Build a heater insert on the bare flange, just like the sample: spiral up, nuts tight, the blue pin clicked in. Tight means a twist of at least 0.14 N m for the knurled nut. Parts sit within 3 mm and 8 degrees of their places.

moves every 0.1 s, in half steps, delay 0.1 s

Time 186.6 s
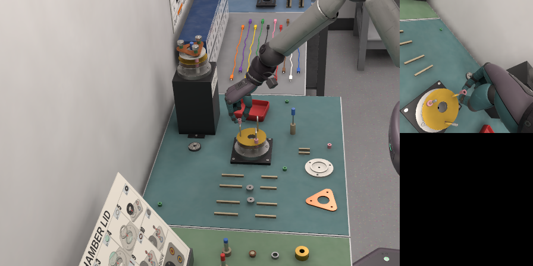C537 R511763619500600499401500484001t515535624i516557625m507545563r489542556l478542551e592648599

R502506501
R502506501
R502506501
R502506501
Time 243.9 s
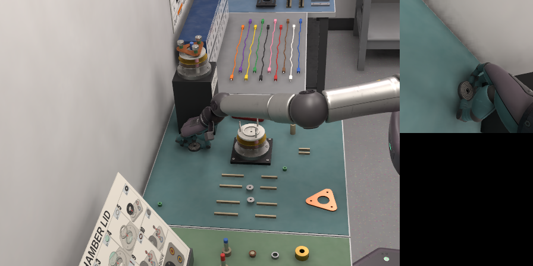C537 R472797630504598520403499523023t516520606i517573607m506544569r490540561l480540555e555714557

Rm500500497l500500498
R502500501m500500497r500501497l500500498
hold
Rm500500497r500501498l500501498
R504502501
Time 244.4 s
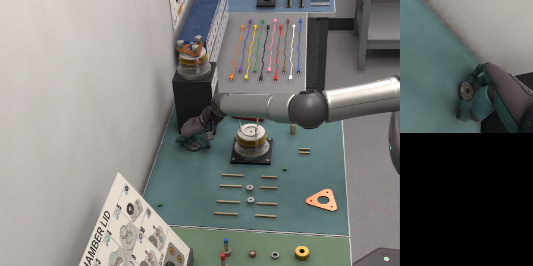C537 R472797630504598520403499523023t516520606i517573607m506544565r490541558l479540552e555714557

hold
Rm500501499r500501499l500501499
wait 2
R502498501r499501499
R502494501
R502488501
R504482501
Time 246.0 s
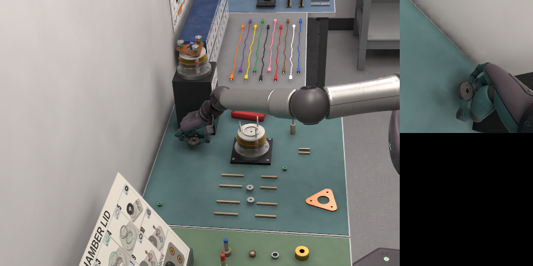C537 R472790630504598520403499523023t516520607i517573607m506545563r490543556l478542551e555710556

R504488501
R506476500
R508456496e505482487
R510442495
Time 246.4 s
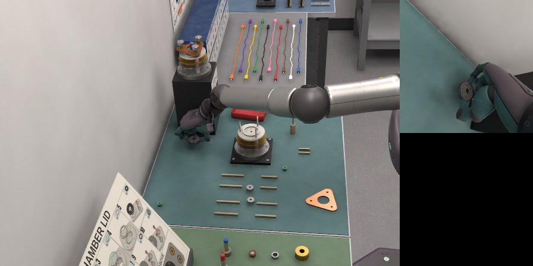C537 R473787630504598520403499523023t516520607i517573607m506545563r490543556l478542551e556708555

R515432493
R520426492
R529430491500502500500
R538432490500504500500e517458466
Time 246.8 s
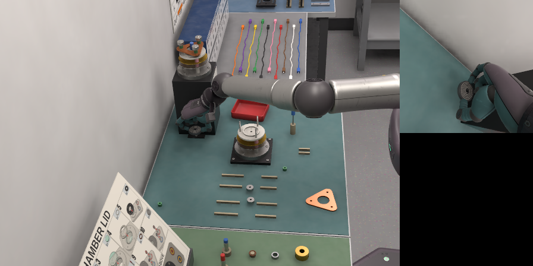C537 R476775628504598520403499524023t516520607i517573607m506545563r490543556l478542551e558700551

R545434489501506498500e518460462
R549436488501506498500e523460461
R553444488500508500500e525462460
R557452489500512500500
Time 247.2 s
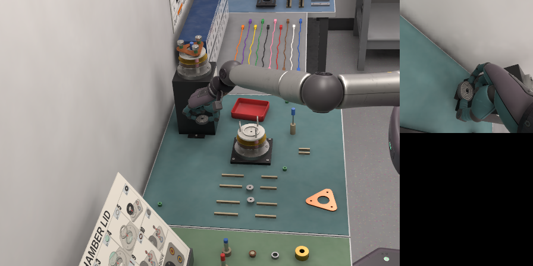C537 R484764626505598520404499527023t516520607i517573607m506545563r490543556l478542551e562692544

R562466487500516500500
R564478487498522499500
R569490487498524499500e525496449
R570492489501526498500
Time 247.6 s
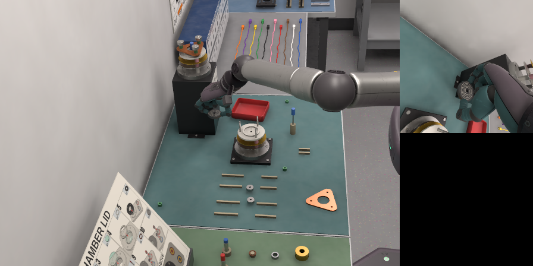C537 R495759623507598519408499539023t517520607i517573607m506545563r490543556l478542551e567688536

R572496488501528498500
R572496488500528500500
R570498489500526500500
R564498489500522500500e526510458
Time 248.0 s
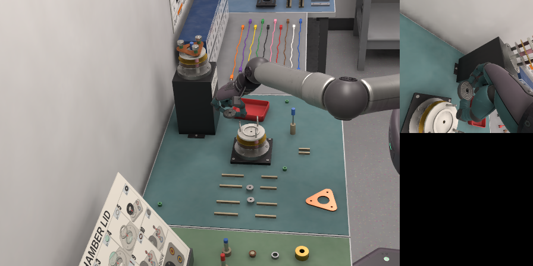C537 R507759621510598518415499553023t517520607i517573607m506545563r490543556l478542551e572688527

R557500489501518498500
R552502491501514498500
R545502493500510500500
R540506495498508499500
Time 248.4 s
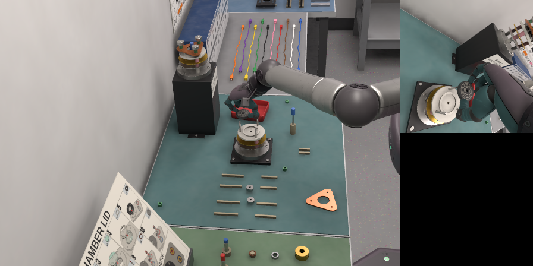C537 R516759619512598517421499561023t517520607i517573607m506545563r490543556l478542551e576688521

R529510496
R522516497
R511522500500502500500e498516493
R508528503
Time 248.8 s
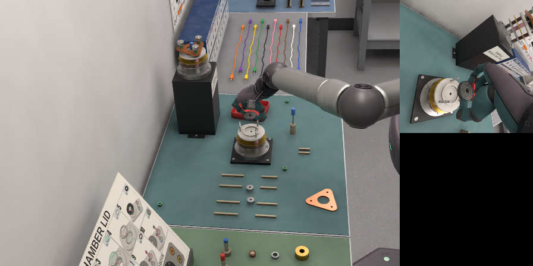C537 R520762618513598516422500563023t516520607i517573607m506545563r490543556l478542551e577688520

R504530501
R503530503
R502528501
R502524501
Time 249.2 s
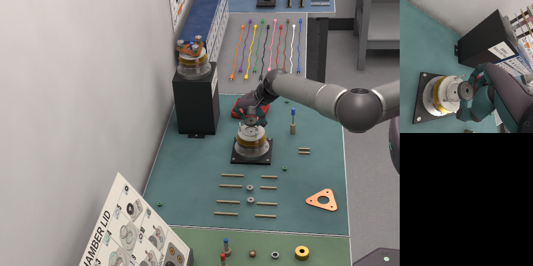C537 R520767619513598516423499563023t517520607i517573607m506545563r490543556l478542551e576691520

R502516501t500506498
R502510501
hold
hold
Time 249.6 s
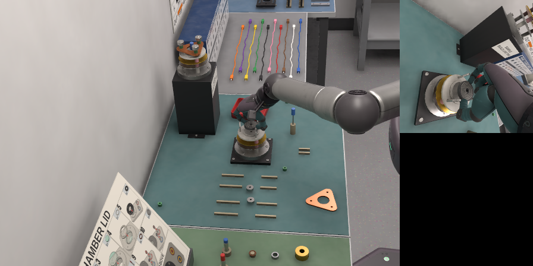C537 R520770618513598516423499563023t516520606i517573607m506545563r490543556l478542551e575692520

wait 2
R503502503
R503506503
R503508503
R503510503
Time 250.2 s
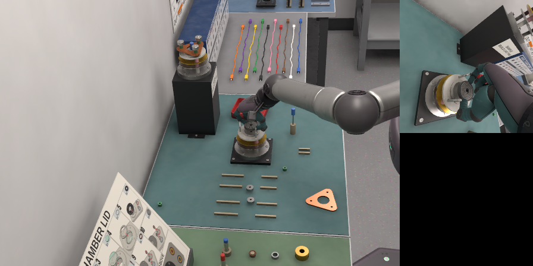C537 R520771619513598516423499563023t516520606i517573607m506545563r490543556l478542551e575692521

R503510503
R503510503e498512499
R502506501
R502504501
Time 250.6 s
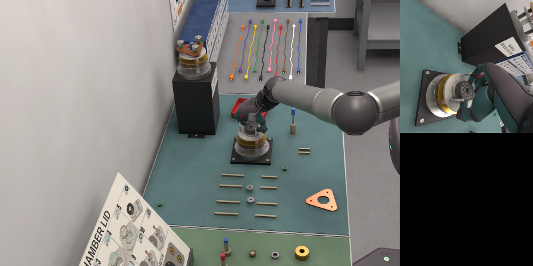C537 R520773619513598516423499563023t516520606i517573607m506545563r490543556l478542551e575694521

R502502501
hold
hold
hold
hold
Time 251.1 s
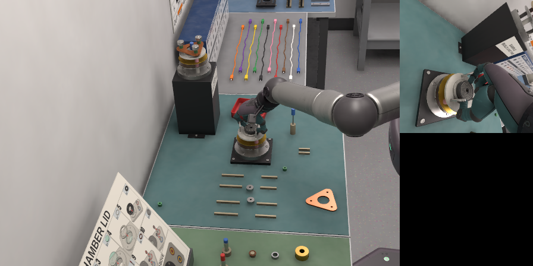C537 R520773619513598516423499563023t516520606i517573607m506545563r490543556l478542551e575694521

hold
R502500501
R502502501
hold
R504502501
R503502503
R503502503
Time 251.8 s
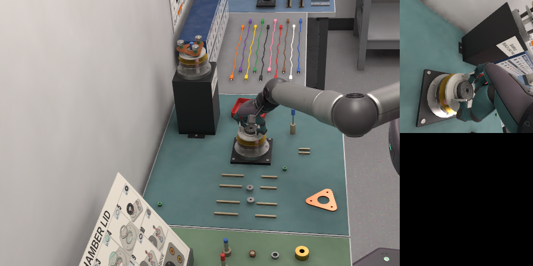C537 R520774619513598516423499563023t516520606i517573607m506545563r490543556l478542551e574694521

R502502501
R502498501t501507498i501494499
hold
hold
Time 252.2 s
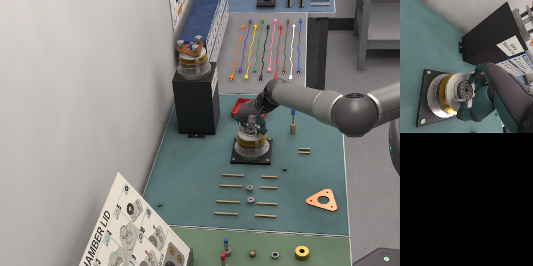C537 R520774619513598516423499563022t516521606i517572608m506545563r489543556l479542551e574694521

hold
hold
hold
Rt500505498i500495499
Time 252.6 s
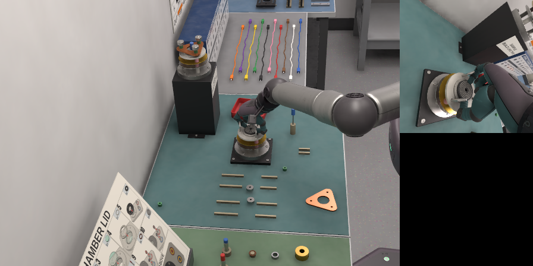C537 R520774619513598516423499563021t516522606i517572608m506545563r489543556l479542551e575694521

Rt500502500i500498500
Rt500499500i500501500
Rt499497500i500503500
Rt499495500i500506500
hold
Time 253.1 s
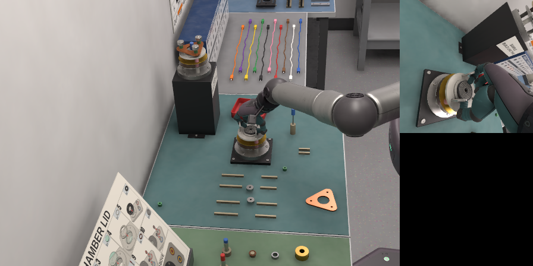C537 R520774619513598516423499563024t516520606i517573608m506545563r489543556l479542551e575694521

Rt500498500
hold
hold
R504496501i499502500
R504494501
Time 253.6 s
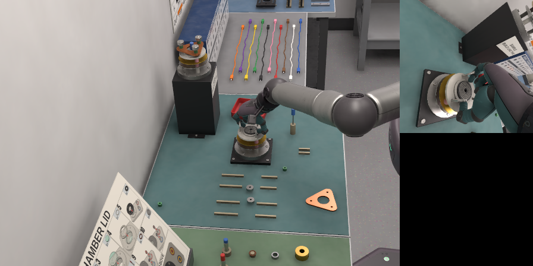C537 R520774619513598516423499563029t515517607i517577608m506545563r489543556l479542551e575694521

hold
Ri500499500m500499505r500498504l500498504
Rm500498507r500499505l500497505
Rm500498508r500500507l500498506
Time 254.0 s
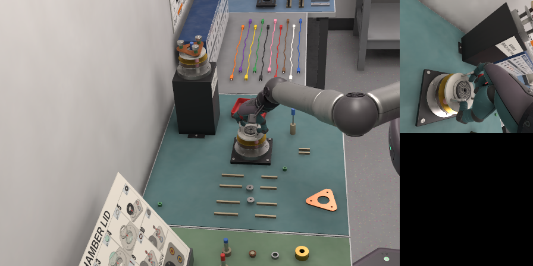C537 R520773619513598516423499563028t515517607i516578608m506543567r489541559l479540554e575694521

Rm500500506r501499506l500499505
R501498503m500501504
R501494503m500501503r500499503l500500502
R502488501
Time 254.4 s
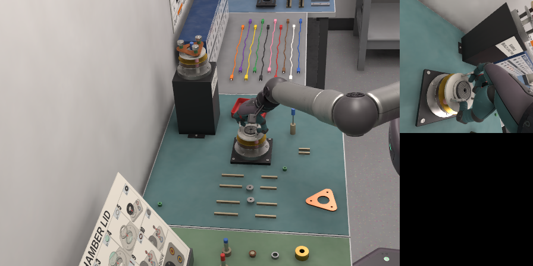C537 R520773619513598516423499563028t515517607i516577608m506543573r490540565l479539559e575694521

R502478501r500500501
R504468501
R504458501
R504450499500498500500
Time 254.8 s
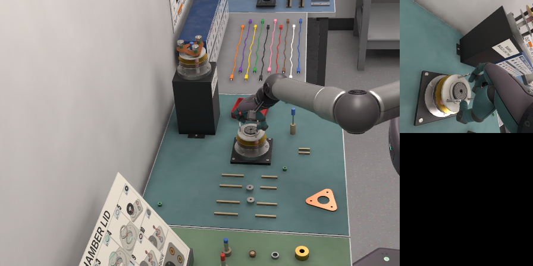C537 R520768619513598516423499563028t515517607i516577608m506544574r490540566l479539559e576691520

R510452491500496500500e519476490
R516458478497492501500t501502500i500497500e527472484
R530470460495484502500i500498500e538460478
R540480444492478504500i500498500
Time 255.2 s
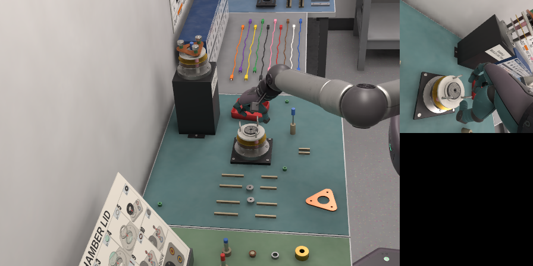C537 R523761615511598516420500560026t516518607i516575608m506544574r490540566l479539559e580685518

R550490427492472504500t500502500i500498500
R556498416492470505500t500504499i501496499m500500498r500500498l500501499e572444471
R560502411490468505500t500501500i500499500m500500501r500500501l500500501e575452470
R561506409490466505500t500499500i500501500m500500501r500500501l500500501e573462469
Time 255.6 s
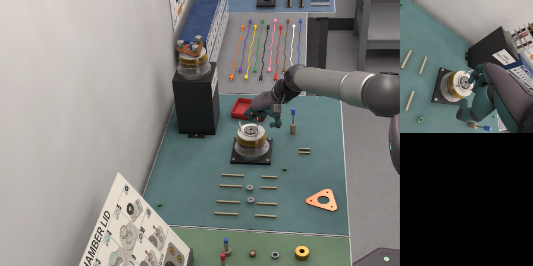C537 R532760601506599513410500544022t516521606i517572607m506544573r490540565l479539559e593675513

R558510411490468505500m500500501e569472470
R557518412490470503500e565484468
R554530415490472503500
R554540417491474501500
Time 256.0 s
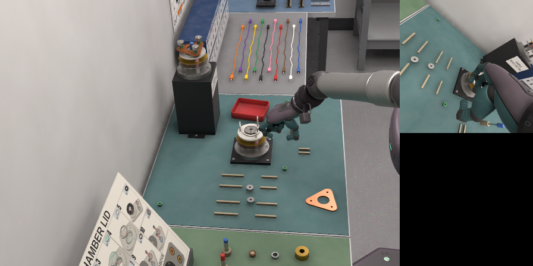C537 R541763584501600508404499526024t516519606i516574608m506544574r490540566l479539560e604672507

R550548420493476502500
R550552420494476500500
R550554420494476500500
R550556422493478502500
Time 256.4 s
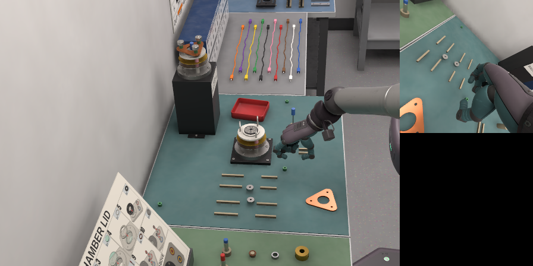C537 R550772570500600504401500512025t516519606i516574608m506544574r490540566l479539560e613677500

R545556429493480502500
R540554438494482500500
R530554453496486501500
R522552470497490501500
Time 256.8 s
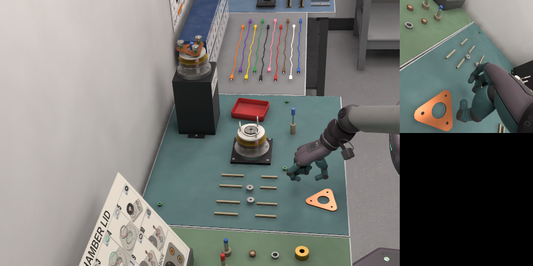C537 R557782558499600501400499500025t516519606i516574608m506544574r490540566l479539560e620687494

R512546483
R506538494498498499500
R503526499
R499516502
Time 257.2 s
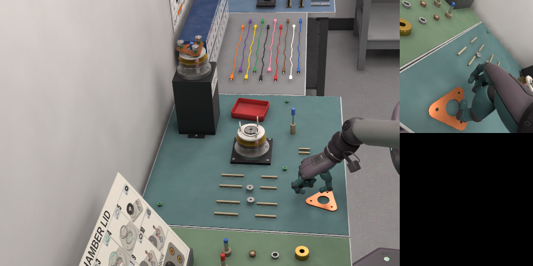C537 R559789555499600500400499498025t516519606i516574608m506544574r490540566l479539560e620695491

hold
hold
hold
R502502501
R502504501
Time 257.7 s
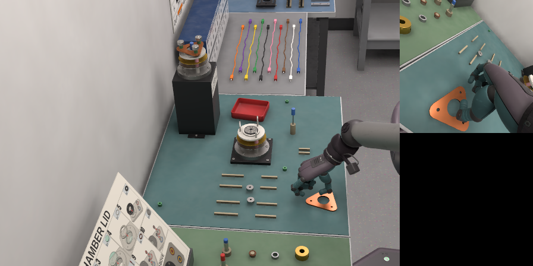C537 R558790555499600500400499498025t516519606i516574608m506544574r490540566l479539560e620696491

R502510501
R502516501
R502520501
R500520500
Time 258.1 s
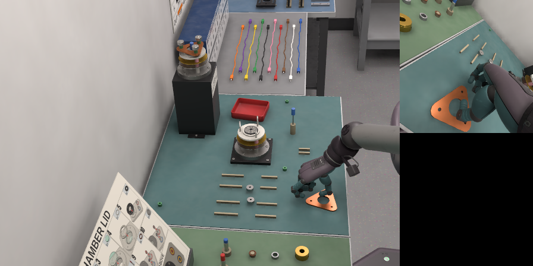C537 R558793555499600500400499498025t516519606i516574608m506544574r490540566l479539560e620699491

R500514500
R502510501
hold
hold
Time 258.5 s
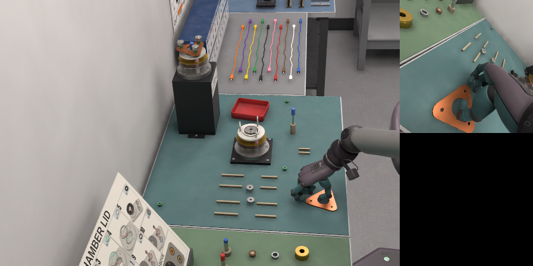C537 R558795555499600500400499498025t516519606i516574608m506544574r490540566l479539560e619701490

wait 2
R501500503
R501502503
R501504503
R500504500
hold
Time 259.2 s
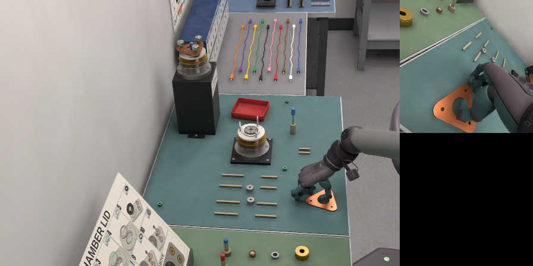C537 R558796555499600500400499498025t516519606i516574608m506544574r490540566l479539560e619702490

R502502501
R501504503
R501504503
R501504503
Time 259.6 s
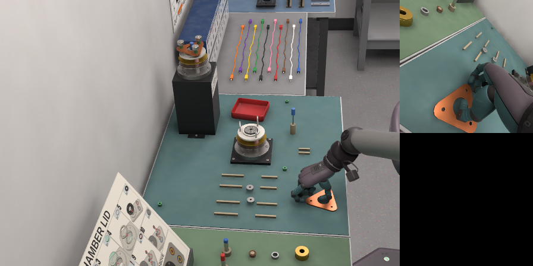C537 R558796555499600500400499498025t516519606i516574608m506544574r490540566l479539560e619703490

R502504501
hold
R502504501
hold
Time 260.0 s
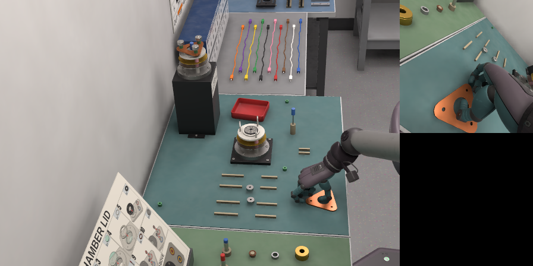C537 R558797555499600500400499498025t516519606i516574607m506544574r490540566l479539560e619703490

R502500501
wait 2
R501500503
Rt501500500
hold
Rt501503500i500497501
Rt500504500i500495500
Rt500504500
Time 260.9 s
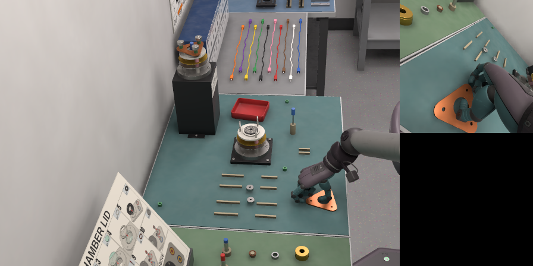C537 R558797555499600500400499498023t517520606i517573608m506544574r490540566l479539560e619703490

Ri501495500
Rt500502500i500500501
Rt501503500i500501500
Rt500500499i500498499r500500499
Rt500501499i500496499m500500497r500500497l500500498
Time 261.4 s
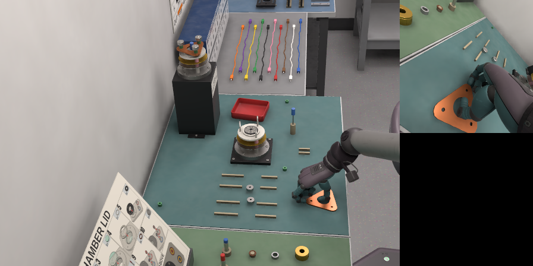C537 R558797555499600500400499498018t517524606i517570607m506544574r490540566l479539560e619703490

Rl501500497
Rt500503499i500496499m500500497r500500497
R502502501i501495499m500500497r500500497l501500497
Rt500503499m500500497
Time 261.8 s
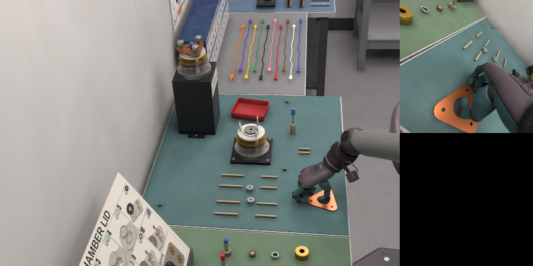C537 R558797555499600500400499498017t517524606i517569607m506544571r490540562l479539557e619703490

Rt500504499m500500497r500500497
Ri501494498m500500497l500501498
R501500503
Rt500505499i501493498m500500497r500501498l500501498
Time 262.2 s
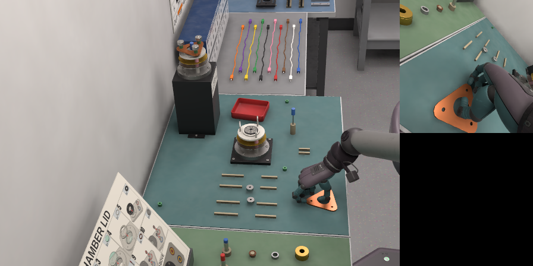C537 R558797555499600500400499498017t517524606i517569607m506544567r490540560l479540554e619703490

hold
R502502501
Rm500501498r500501498l500501498
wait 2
R501498503r499501499l500501499
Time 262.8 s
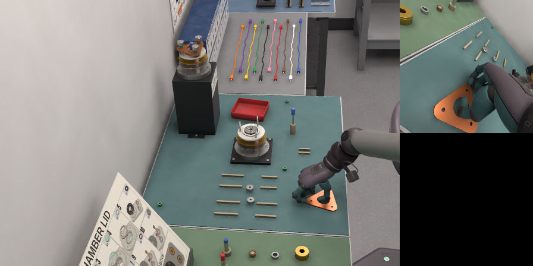C537 R558797555499600500400499498017t517524606i517569607m506545563r490542557l479541551e619703490

R501494503
R501488503
R502484501
R500480500
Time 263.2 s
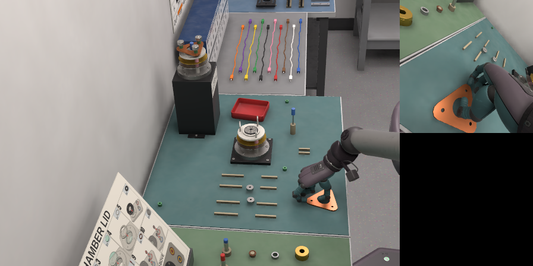C537 R558795555499600500400499498017t517524607i517568607m506545563r490543556l478542551e619702490

R500478500
R501476503
R503476503
hold
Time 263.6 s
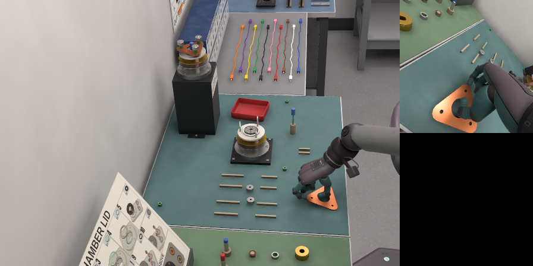C537 R558792555499600500400499498013t517526606i518565606m506545563r490543556l478542551e620698491

Rt501505498i501495499m500500499
Rt501504499
Rt501501501i500498502m500499511r500498510l501497509
Rt500502502i500498503
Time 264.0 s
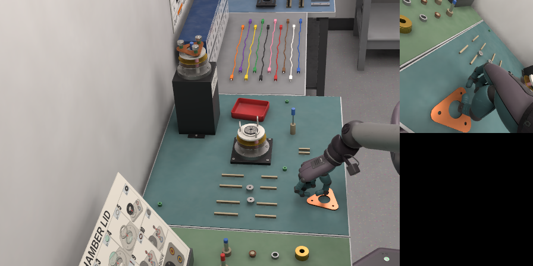C537 R559791555499600500400499498005t518532605i519560606m506544565r490542558l479541552e620697491

Rt500503502i500497502l500498507
Rt500504501i500496501
Rt500504500i500495500
Rt500504500i501495500
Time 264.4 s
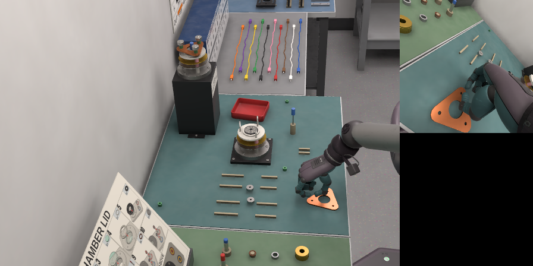C537 R559791555499600500400499498000t518535607i519556608m506544574r490541566l479539559e620697491

Ri501495499
Rt500498500i500501500
R501500503500496500500t499485500i498518500
R503504503500490500500t499484501
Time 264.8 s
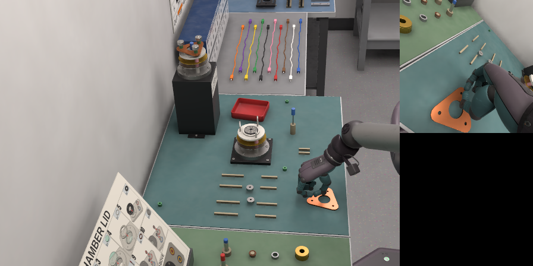C537 R559791555499600500400499498002t518533607i519557608m506544574r490541566l479539559e620697491

R503508503500490500500i498516499
R505514504t500494500
R503516503t500498499
R503516503
